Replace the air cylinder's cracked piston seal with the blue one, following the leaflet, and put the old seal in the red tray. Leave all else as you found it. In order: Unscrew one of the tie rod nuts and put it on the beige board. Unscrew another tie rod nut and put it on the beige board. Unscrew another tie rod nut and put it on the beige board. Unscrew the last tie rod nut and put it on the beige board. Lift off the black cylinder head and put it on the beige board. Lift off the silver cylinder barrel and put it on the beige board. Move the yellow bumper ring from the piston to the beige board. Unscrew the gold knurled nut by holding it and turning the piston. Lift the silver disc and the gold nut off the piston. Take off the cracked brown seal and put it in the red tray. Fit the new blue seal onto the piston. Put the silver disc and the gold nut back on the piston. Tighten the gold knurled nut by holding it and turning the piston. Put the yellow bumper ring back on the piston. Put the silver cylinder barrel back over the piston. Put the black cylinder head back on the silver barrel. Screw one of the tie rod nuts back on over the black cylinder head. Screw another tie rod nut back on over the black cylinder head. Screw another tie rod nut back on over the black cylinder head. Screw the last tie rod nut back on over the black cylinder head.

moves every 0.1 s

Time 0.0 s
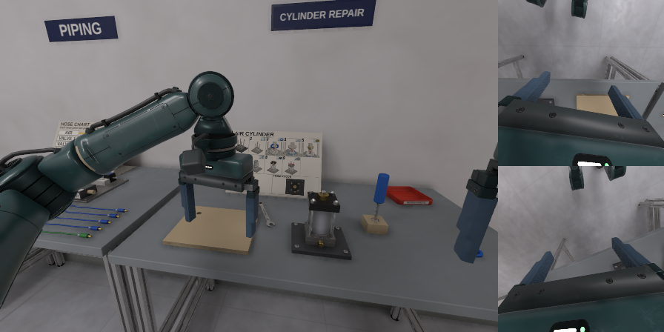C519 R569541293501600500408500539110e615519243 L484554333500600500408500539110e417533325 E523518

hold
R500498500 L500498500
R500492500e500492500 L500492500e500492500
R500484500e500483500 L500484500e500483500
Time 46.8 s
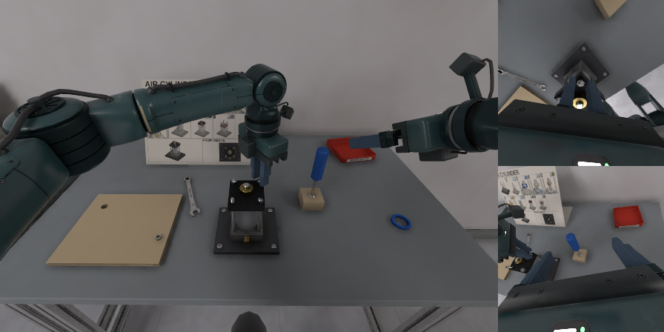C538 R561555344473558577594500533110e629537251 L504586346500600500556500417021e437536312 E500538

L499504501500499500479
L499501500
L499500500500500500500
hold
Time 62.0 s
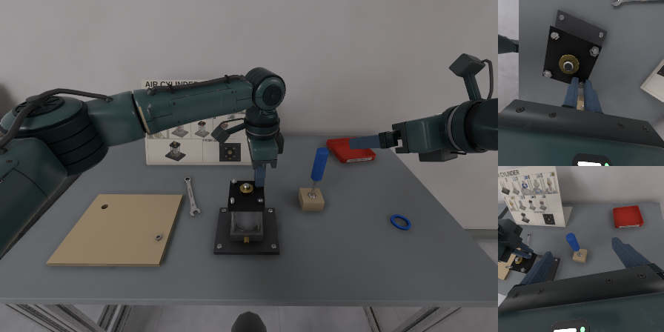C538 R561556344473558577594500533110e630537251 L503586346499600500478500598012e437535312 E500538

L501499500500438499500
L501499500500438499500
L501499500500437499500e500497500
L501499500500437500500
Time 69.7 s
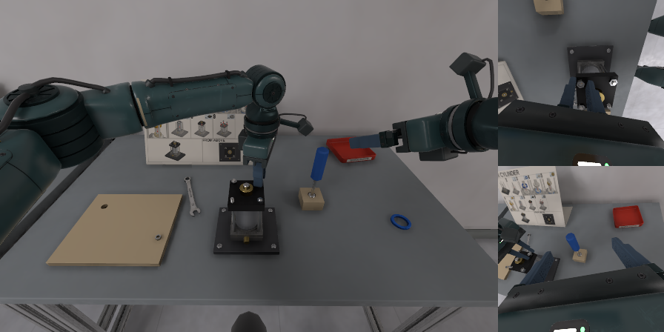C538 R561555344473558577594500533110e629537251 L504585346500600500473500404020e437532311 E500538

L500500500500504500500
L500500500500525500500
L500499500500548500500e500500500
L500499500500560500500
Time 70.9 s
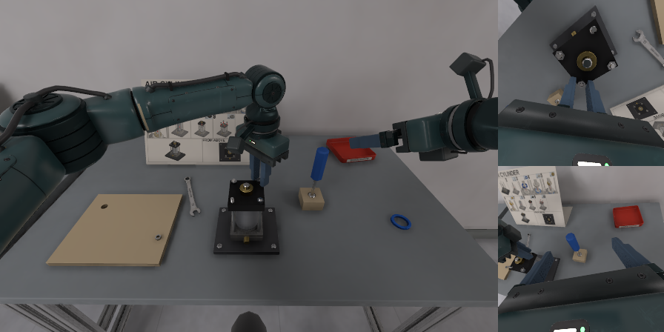C538 R561555344473558577594500533110e629537251 L504585346500600500442500581020e437534312 E500538

L500500500500563500500
L500500501500563500500e500502500
L499500501500562500500
L500500500500562500500
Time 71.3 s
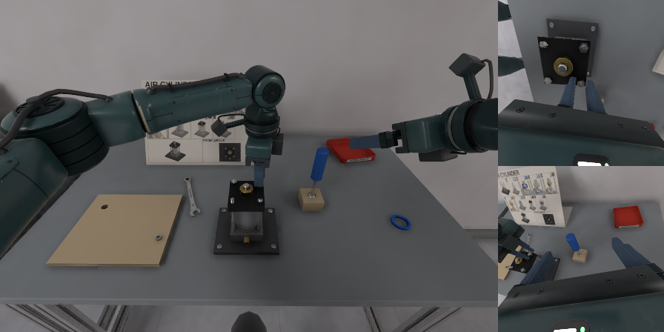C538 R561556344473558577594500533110e629537251 L503586346500600499528501596020e437535312 E500538

L500501499500563500500e500501500
L500500500501562500500
L500499500501562500500
L500500500500563500500e500501500
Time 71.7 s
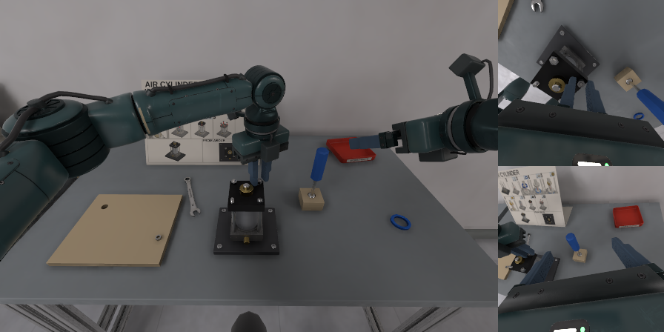C538 R561556344473558577594500533110e629537251 L503586346500600500592500539020e437536312 E500538

L500501500500563500500
L500500500500563500500
L500500500500561500500e501498500
L500499500500552500500
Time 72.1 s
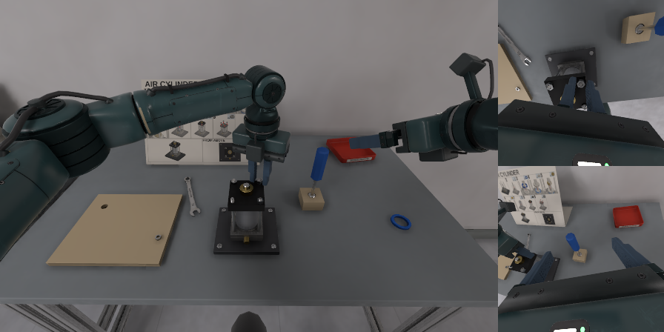C538 R561555344473558577594500533110e630537251 L504585346500600500589500454020e437536312 E500538

L500499500500541500500
L500500500500525500500
L500501500500512500480
hold
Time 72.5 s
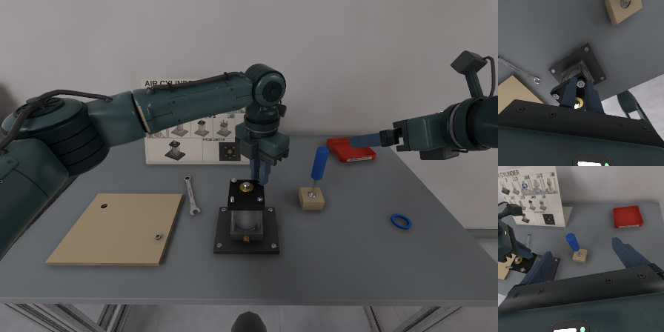C538 R561555344473558577594500533110e629537251 L504585346500600500570500428013e437536312 E500538

hold
hold
hold
hold
L501500500500477500500
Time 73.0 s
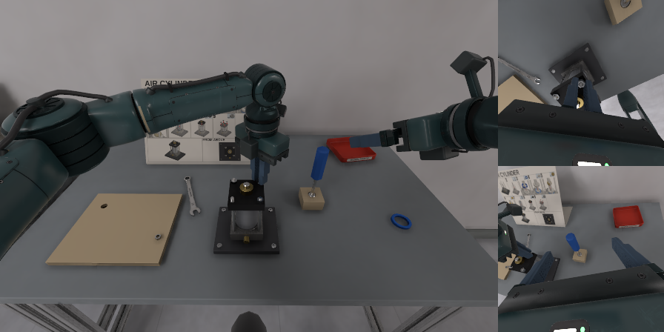C538 R561555344473558577594500533110e629537251 L504585346500600500571500430012e437536312 E500538

L501500500500454500500
L500500500500442500500e500497500
L500500499500441500500
L500500499500441500500
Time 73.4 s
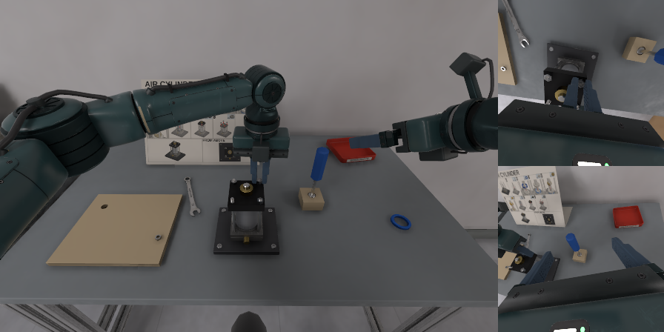C538 R561555344473558577594500533110e629537251 L503585346500600500600500505012e437536312 E500538

L500499500500442500500
L500500500500442500500e501496500
L500500500500441500500
L500500499500441500500
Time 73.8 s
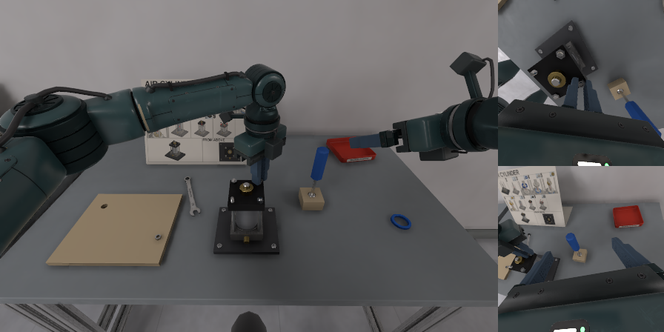C538 R561555344473558577594500533110e629537251 L503585346500600500564500577012e437535312 E500538

L500499499500441500500
L500500499500441500500e500497500
L500500499500441500500
L500500499500442500500
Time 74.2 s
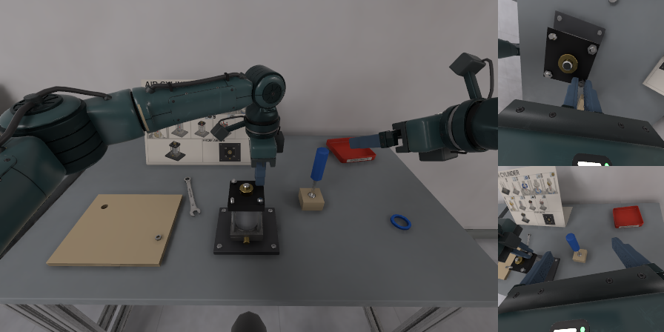C538 R561555344473558577594500533110e629537251 L503585346500600500485500599012e437535312 E500538

L500500499500442500500
L500500499500441500500e501497500
L500500499499440500500
L500500499499441500500
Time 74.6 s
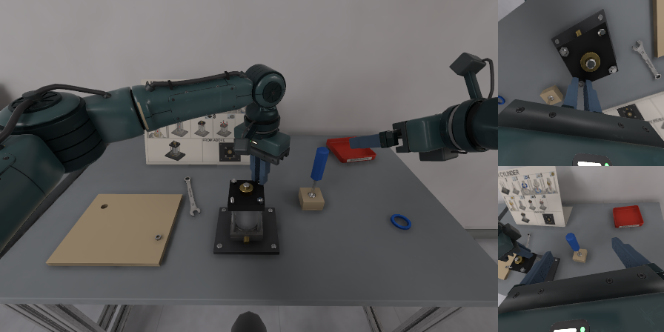C538 R561555344473558577594500533110e629537251 L503585346500600500416500555012e437534312 E500538

L500500499500442500500e498496499
L500499499500441500500
L500499499500441500500
L500499499500442500500e501498500
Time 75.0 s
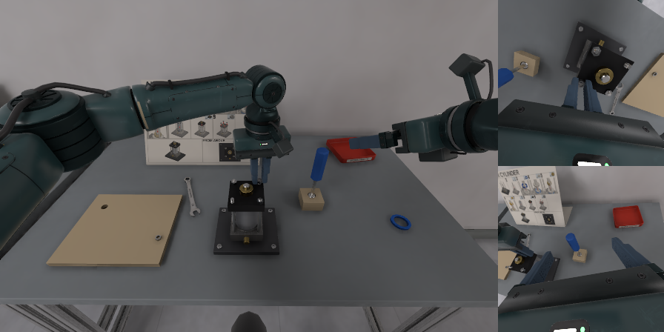C538 R561556344473558577594500533110e629537251 L503585346500600500403500474012e437533312 E500538

L500497499500444499500
L500488499500458499500
L498478499500476500500
L487476497500494500500e490485498
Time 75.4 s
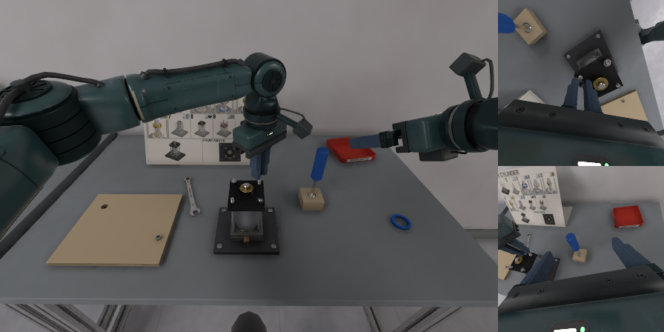C538 R561555344473558577594500533110e629537251 L503579346500600500428500430012e436530311 E500538

L473482494500508500500
L458490492500522500500
L449498490499533500500
L444506488499540500500
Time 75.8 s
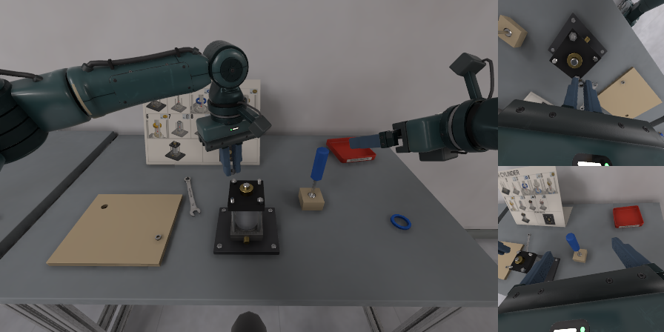C538 R561555344473558577594500534110e629537251 L485576342501600500409501459012e421528309 E500538

L443513485500543501500e446508482
L447521481500543501500
L452527478499542501500
L459535476499541500500
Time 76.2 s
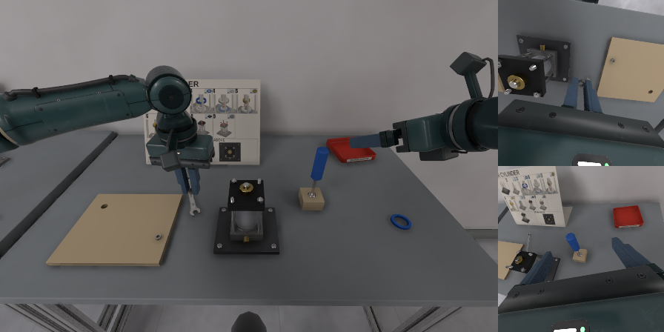C538 R561555344473558577594500534110e629537251 L464585334500600500402500519012e399533301 E500538

L462540474500541500500
L463542474500540500500
L464540476500539501500e468513471
L465540478500537501500
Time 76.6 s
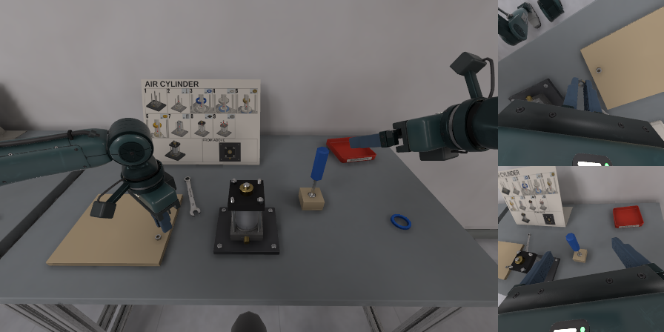C538 R561555344473558577594500534110e629537251 L448602324500600500428500569012e384542289 E500538

L469538481500534500500
L478534488499523500500
L487529494500513500500
L494522498500505501500
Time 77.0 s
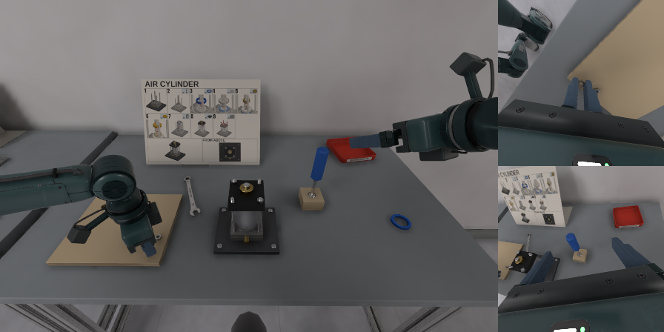C538 R561555344473558577594500533110e629537251 L440616319500600500451500587012e377547281 E500538

L497516499
L500508500500500500500
L500503500500500499514
L500501500500500500509
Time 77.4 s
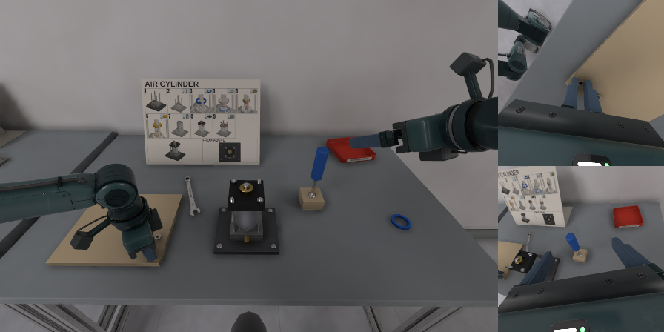C538 R561555344473558577594500533110e629537251 L440619319500600500451500587017e377548281 E500538

hold
hold
hold
hold
L502487502500503500500
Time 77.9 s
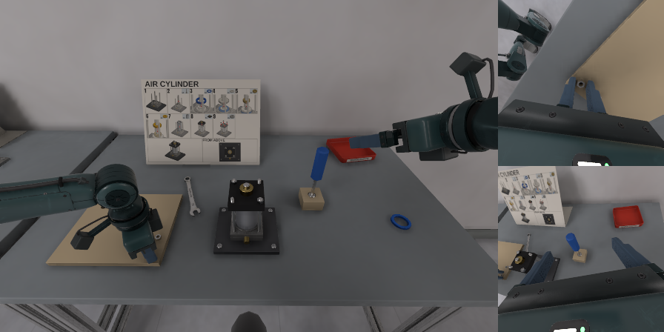C538 R561555344473558577594500533110e629537251 L440619319500600500451500587021e378548281 E500538

L505475503500508500500
L512468508500524500500
L517470511500539500500e511487515
L522471515500547500500e516486520
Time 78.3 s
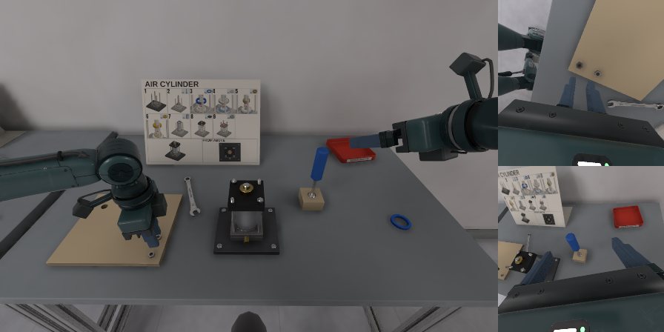C538 R561555344473558577594500533110e629538251 L445606323500600500489500599021e380544284 E500538

L524474516500549500500e518487522
L526475516500550500500e522489522
L525475516500550500500e523489521
L525475515500549500500e521489518
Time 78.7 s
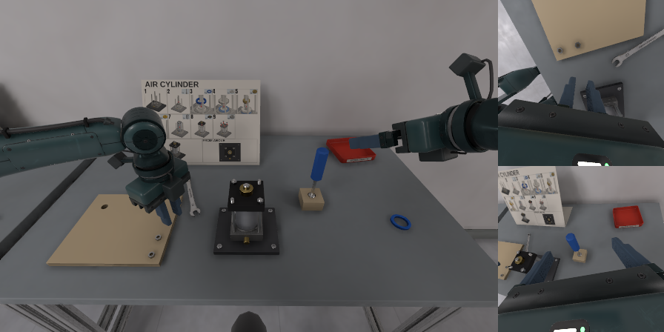C538 R561556344473558577594500533110e629538251 L456596330500600500557501582021e389540293 E500538

L525475515500549500500e523491518
L525476516500550500500e524491517
L525478517500550500500e525490516
L527480516500549500500e526490515
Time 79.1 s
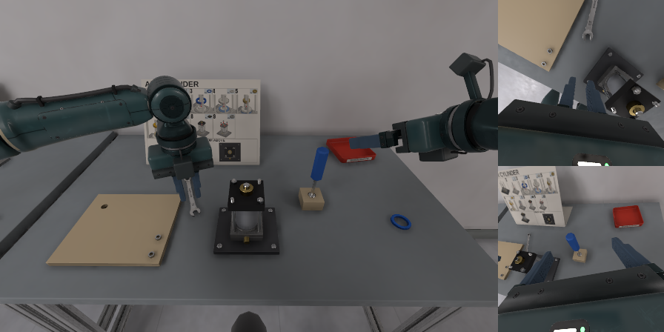C538 R561555344473558577594500533110e629537251 L466586336499600500597501525021e399535300 E500538

L528481516500549499500
L529485515500549499500
L530488515501549500500
L532493514501549500500
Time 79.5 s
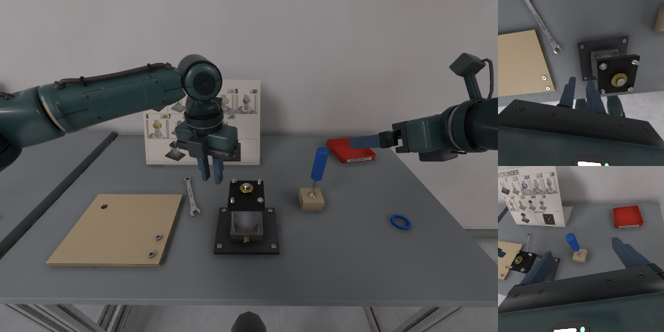C538 R561555344473558577594500533110e629537251 L479580342499600500590500456021e411533306 E500538

R500500500 L533498512500547500500e534497511
L526508509500537500500
L517515506501525500500
L509517503500513499500
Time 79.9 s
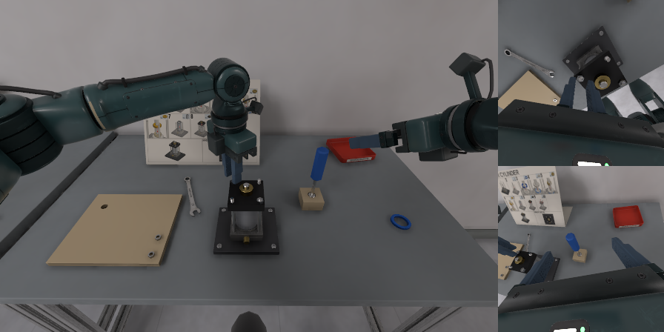C538 R561555344473558577594500533110e629537251 L489583346499600500560500420021e422534310 E500538

L503515501
L501509500
L500505500501499500479
hold
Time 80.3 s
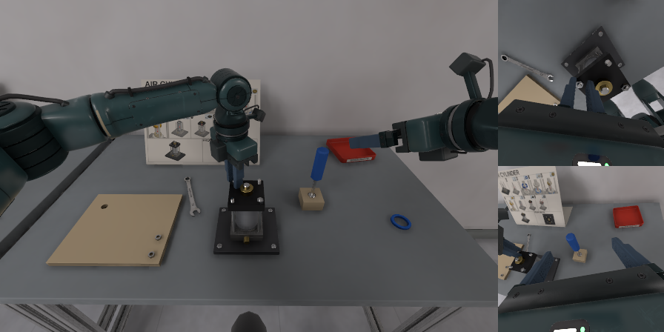C538 R561555344473558577594500533110e629537251 L489587346500600501559501419015e423536310 E500538

L500500500500500500500
hold
hold
hold
L501500498499476500500
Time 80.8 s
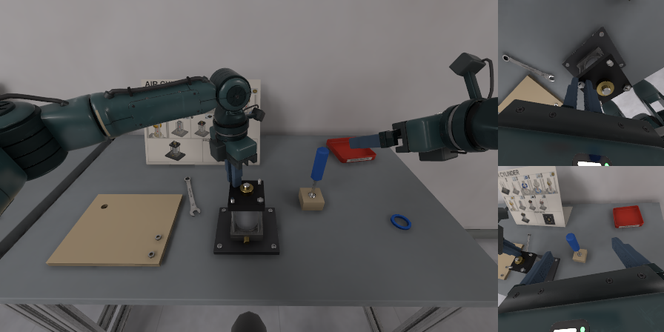C538 R561555344473558577594500533110e630537251 L489587346500600501559501419012e423536310 E500538

L501500498499453500500
L501500498500441500500e501496500
L501499498500440500500
L501499499500439499500
